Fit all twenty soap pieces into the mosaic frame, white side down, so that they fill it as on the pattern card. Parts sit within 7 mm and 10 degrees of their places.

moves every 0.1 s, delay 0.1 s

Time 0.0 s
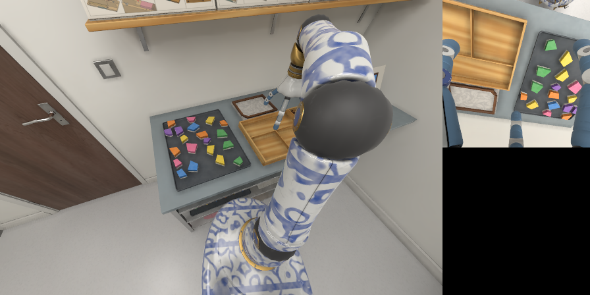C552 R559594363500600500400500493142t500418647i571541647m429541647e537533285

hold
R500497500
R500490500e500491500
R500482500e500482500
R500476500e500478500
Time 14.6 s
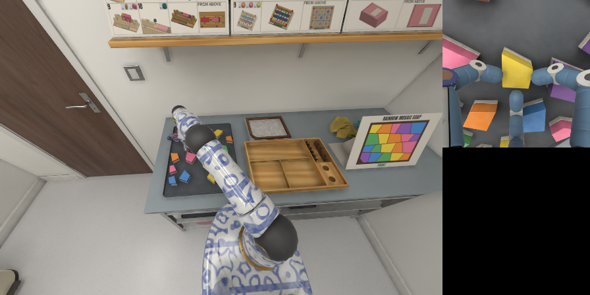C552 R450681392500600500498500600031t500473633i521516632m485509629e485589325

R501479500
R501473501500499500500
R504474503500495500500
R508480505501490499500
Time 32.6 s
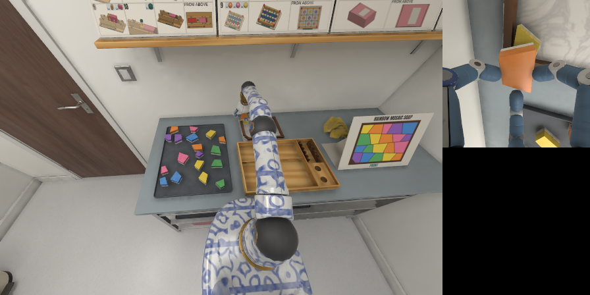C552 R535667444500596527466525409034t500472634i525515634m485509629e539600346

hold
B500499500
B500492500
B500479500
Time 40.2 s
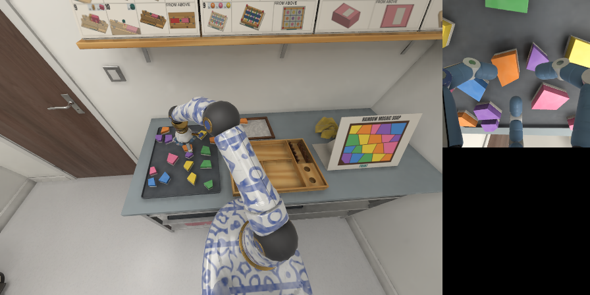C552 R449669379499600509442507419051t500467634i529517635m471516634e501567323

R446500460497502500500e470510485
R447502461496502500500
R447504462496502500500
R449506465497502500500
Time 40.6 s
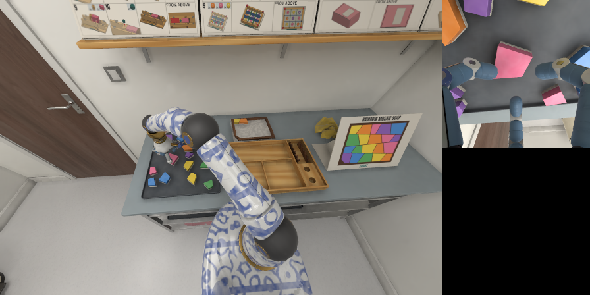C552 R426669362500600504440503420051t500467634i529517635m471516634e488571316

R454509469497501500500
R464509475498501500500
R476508482499501501500
R487505489
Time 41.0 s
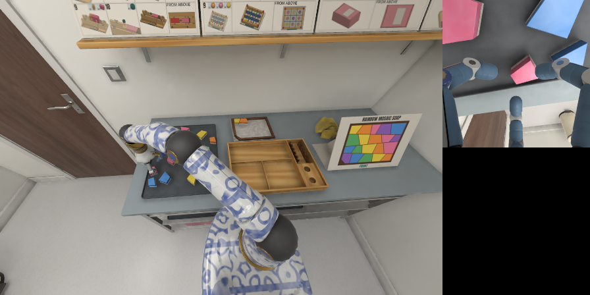C552 R409673349501600501438501422051t500467634i529517635m471516634e476582311

R495501496
R499500499
hold
hold
R501508500t500505499i496498498m504498499
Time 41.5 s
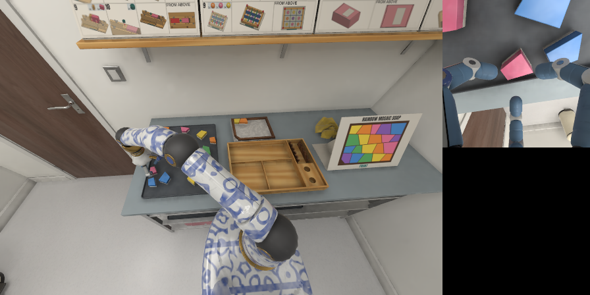C552 R406674347500600501438500422051t500467634i529517635m471516634e474584310

R501516499t500503499i497498499m503499499
R500518499t500501499i498499499m502500499
R500514499t500500499i499499499m501500499
R501508500t500503498i495497497m504497497
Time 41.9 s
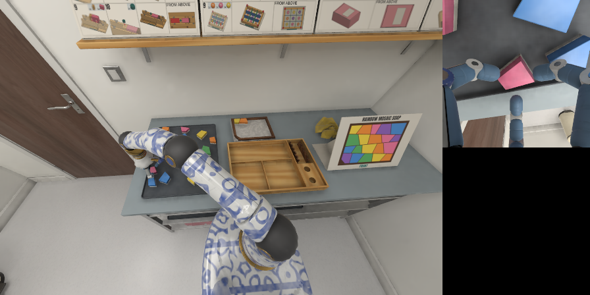C552 R406680347500600500438500422045t500469633i527515633m474515633e473586311

Rt500502500i499499500m501499500
Rt500500501i496498499m503498499
Rt500500501i501501501m499501501
Rt500503500i498499500m502499500
Rt500509500i494497501m506497501
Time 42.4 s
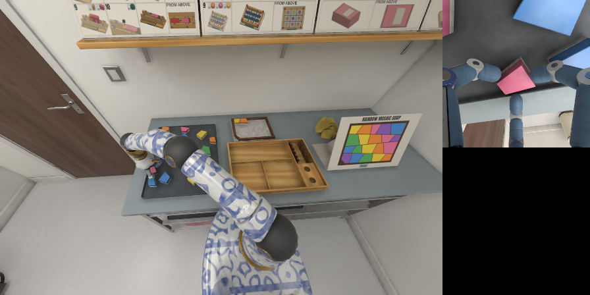C552 R407681347500600501438500422039t500471633i523513632m476514632e473587311

Rt500503499i498499500m502499500
Rt500502498i496498498m503498498
Rt500504497i493496496m507496496
R500500500t500506498i492495496m508495496
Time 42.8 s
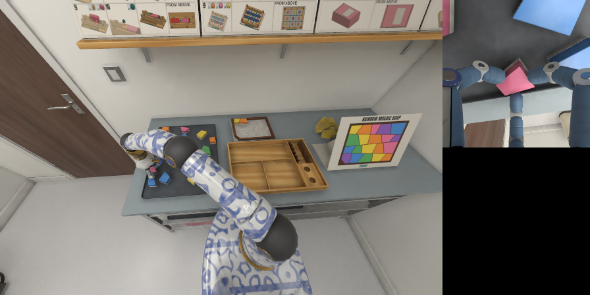C552 R406681347500600501438500422031t500476632i520512632m480512632e473587311

Rt500506498i493496496m508495496
hold
R500501500499500500500t500507497i492496496m509494495
Rt500507496i492495495m509494494
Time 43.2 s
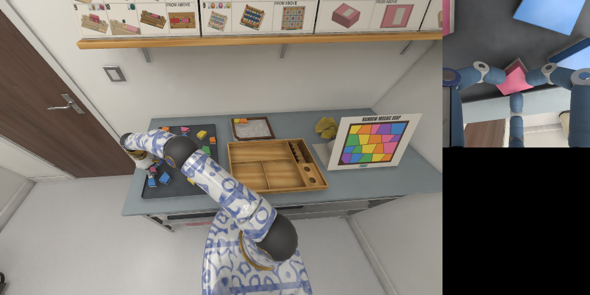C552 R406681347500600501438500422028t500477632i518510631m481511632e473587311

hold
hold
R500495500
R501489500
R501481500
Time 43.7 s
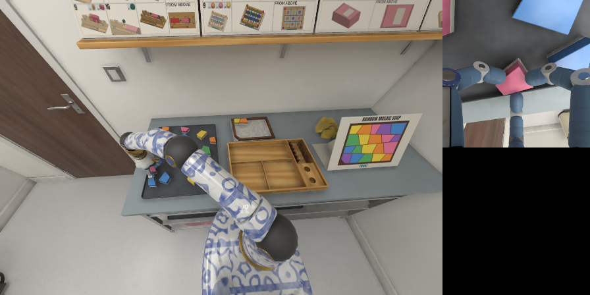C552 R407680347500600500438500422028t500477632i518510631m481511631e473587311

R502476500
R506475503501504500500
R513478508501509499500
R524485516501516500500i493496496m509493494
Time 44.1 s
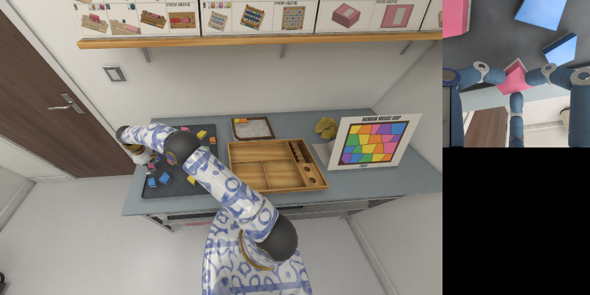C552 R408670348500600501435500424028t500477632i517510631m481512631e475581310

R534491523501524500500
R544492530502531501500
R550493534503535501500
R554495537503538501500
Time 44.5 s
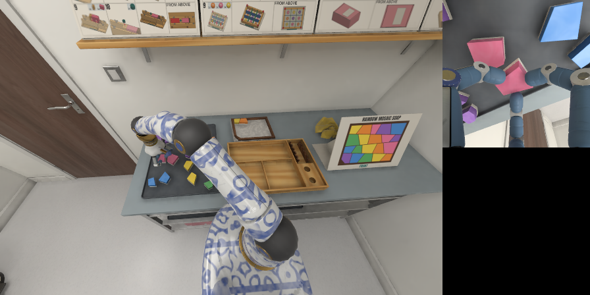C552 R424666359499600504411501455028t500477632i517510631m481511632e483571312

R555499538503539501500
R555501538503538502500
R555501536503538503500
R555501535503538503500e514494506
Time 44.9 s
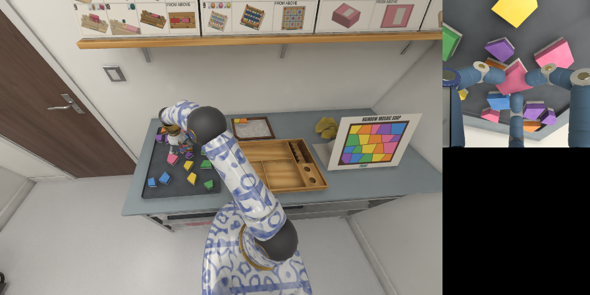C552 R448666375499600508401499511027t500477632i517510631m481511632e492564314

R554501536503538503500e513497507
R553499537503537504500e514500510
R553498538503538505500
R554498538504538505500
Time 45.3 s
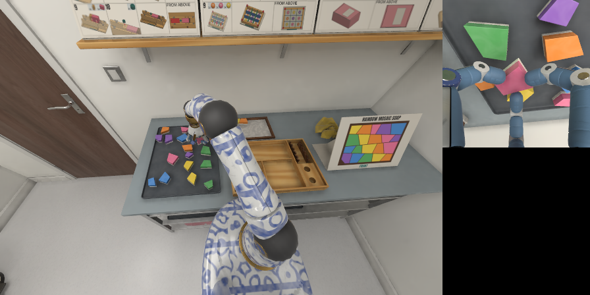C552 R471666392500599513423492563027t500477632i517510631m481511632e499563318

R555500536504537505500
R555501535503537506500t500508495i494496497
R555502536503537507500
R555502537504537507500
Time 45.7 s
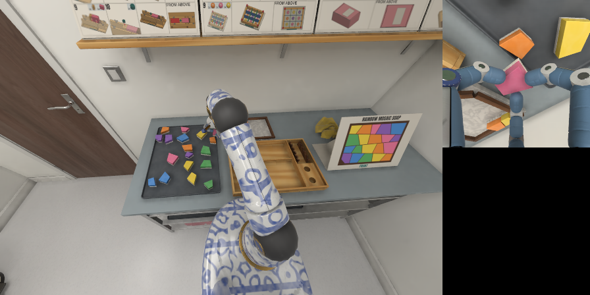C552 R495666407499599517470484594027t500477632i517510631m481511632e506565324

R555501537504538507500
R554501537504537508500
R554502538504537508500
R554503538504537509500
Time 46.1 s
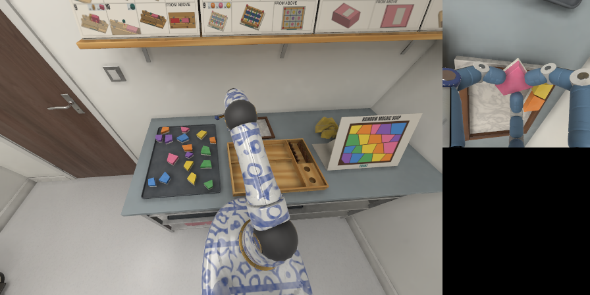C552 R518667424499598522527479594027t500477632i517510631m481512632e515573333

R553503537504536509500
R549503533504533509500m509492494
R543502529503528508500
R532500522503521506500
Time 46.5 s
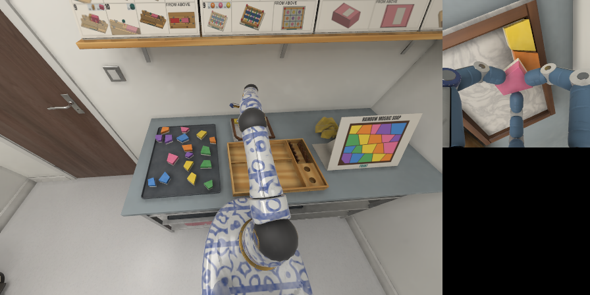C552 R540668439499597526572482567027t500477632i517510631m481512632e527588343

R522499514503514504500
R511498507502507502500
hold
hold
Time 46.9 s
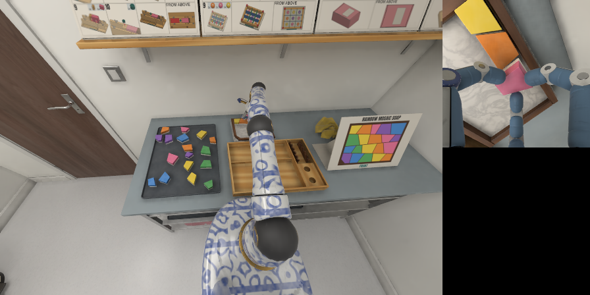C552 R548668444499596528584485552027t500477632i517510631m481512632e536598346

hold
hold
R501501501i495497497m509491493
R503503502501501500500
R504504503
